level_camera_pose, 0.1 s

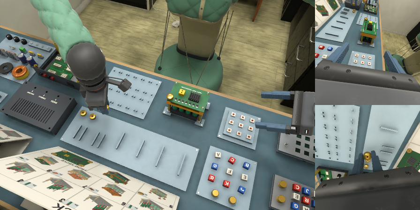R -173 608 360, 0 100 -1, 5 -1 -100, 21. L 293 561 320, -85 41 34, 37 0 93, 96. Base. Camera 698, -1 86 52, 100 1 0
R457652340500600499505499400021 L573640330415541534537500593096 B500500500

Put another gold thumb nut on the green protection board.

R465648341500600500532500405000
